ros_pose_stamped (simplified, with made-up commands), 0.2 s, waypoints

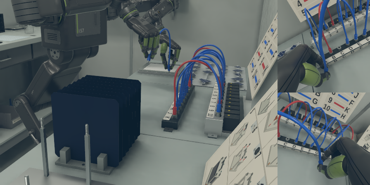R 531 -151 188, 0 13 -99, 100 4 0, 0, tips 15 37 124, 16 58 126, 6 45 63, -10 43 56, -22 42 50. L 502 55 105, 9 -24 -97, -97 -26 -2, 0, tips 15 -36 124, 16 -56 125, 7 -45 62, -10 -42 56, -22 -42 51. Base. Camera 1102 -1060 391, -53 79 -31, 83 56 2
right_pose: {position: {x: 0.5313, y: -0.1511, z: 0.1876}, orientation: {x: -0.692, y: -0.719, z: -0.045, w: 0.047}}
right_gripper: {position: 0.0000}
right_thumb: {thumb_x: 0.0153, thumb_y: 0.0366, thumb_z: 0.1243}
right_index: {index_x: 0.0158, index_y: 0.0576, index_z: 0.1258}
right_middle: {middle_x: 0.0064, middle_y: 0.0448, middle_z: 0.0629}
right_ring: {ring_x: -0.0101, ring_y: 0.0430, ring_z: 0.0559}
right_little: {little_x: -0.0219, little_y: 0.0420, little_z: 0.0504}
left_pose: {position: {x: 0.5020, y: 0.0550, z: 0.1052}, orientation: {x: 0.786, y: -0.604, z: 0.111, w: 0.070}}
left_gripper: {position: 0.0000}
left_thumb: {thumb_x: 0.0151, thumb_y: -0.0356, thumb_z: 0.1242}
left_index: {index_x: 0.0163, index_y: -0.0559, index_z: 0.1255}
left_middle: {middle_x: 0.0066, middle_y: -0.0454, middle_z: 0.0624}
left_ring: {ring_x: -0.0103, ring_y: -0.0420, ring_z: 0.0562}
left_little: {little_x: -0.0220, little_y: -0.0421, little_z: 0.0509}
base: {forward: 0.0000, left: 0.0000, turn_left: 0.000}

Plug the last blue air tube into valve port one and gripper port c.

right_pose: {position: {x: 0.5301, y: -0.1253, z: 0.1846}, orientation: {x: -0.685, y: -0.713, z: -0.102, w: 0.108}}
right_thumb: {thumb_x: 0.0161, thumb_y: 0.0483, thumb_z: 0.1205}
right_index: {index_x: 0.0175, index_y: 0.0463, index_z: 0.1218}
right_middle: {middle_x: 0.0064, middle_y: 0.0448, middle_z: 0.0628}
right_ring: {ring_x: -0.0103, ring_y: 0.0432, ring_z: 0.0558}
right_little: {little_x: -0.0215, little_y: 0.0420, little_z: 0.0503}
left_pose: {position: {x: 0.5046, y: 0.0667, z: 0.1273}, orientation: {x: 0.781, y: -0.593, z: 0.159, w: 0.112}}
left_thumb: {thumb_x: 0.0170, thumb_y: -0.0532, thumb_z: 0.1182}
left_index: {index_x: 0.0192, index_y: -0.0391, index_z: 0.1184}
left_middle: {middle_x: 0.0066, middle_y: -0.0453, middle_z: 0.0622}
left_ring: {ring_x: -0.0100, ring_y: -0.0418, ring_z: 0.0564}
left_little: {little_x: -0.0215, little_y: -0.0417, little_z: 0.0511}
base: {forward: 0.0000, left: 0.0001, turn_left: 0.000}
